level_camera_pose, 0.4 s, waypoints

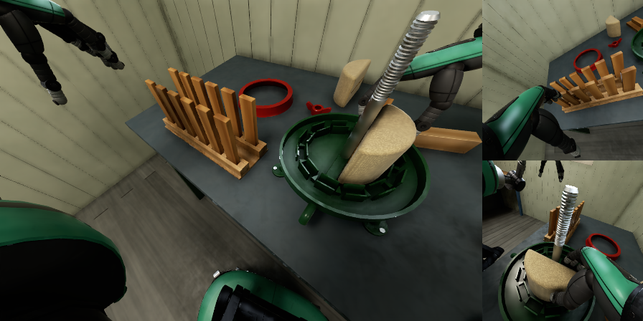R 228 226 223, -25 91 -34, -82 -1 57, 45, tips 15 10 124, 21 71 125, 4 70 125, -13 68 122, -27 67 109. L -280 107 287, 0 100 0, -38 0 -93, 96, tips 15 12 123, 21 -106 124, 4 -106 125, -13 -107 122, -28 -104 102. Base. Camera 382, -10 79 60, 99 13 0
R557557306475591466418499557045t500500500i500500500m500500500r500500500l500500500 L430527322500600500462500407096t500500500i500500500m500500500r500500500l500500500 B500500500

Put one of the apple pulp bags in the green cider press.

R557556306475591466418499557046t500499500i500501500m500501500r500501500l500501500
